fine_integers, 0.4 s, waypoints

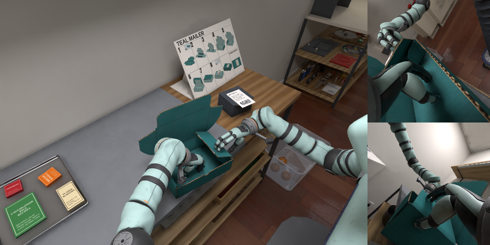R 458 -145 934, 16 70 -69, 16 68 72, 59, tips 13 3 104, 18 75 105, 4 75 105. L 501 -35 867, 11 2 -99, 22 98 4, 36, tips 13 -15 104, 18 -63 105, 4 -63 105. Base. Camera 170 332 1575, 52 -51 -68, -70 -72 0
45820,-14549,93365,3224,27936,11877,5889,1314,347,10435,1809,7537,10529,363,7456,10513,50057,-3538,86684,3343,30110,420,3583,1279,-1473,10404,1772,-6336,10540,385,-6295,10506,0,0,0

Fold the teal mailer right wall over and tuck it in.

46053,-14119,92216,3312,28855,9801,5819,1213,448,10435,1769,7458,10529,348,7496,10487,50032,-3472,86116,3379,30103,593,3892,1231,-1432,10412,1877,-6917,10596,390,-6256,10468,-1,0,0
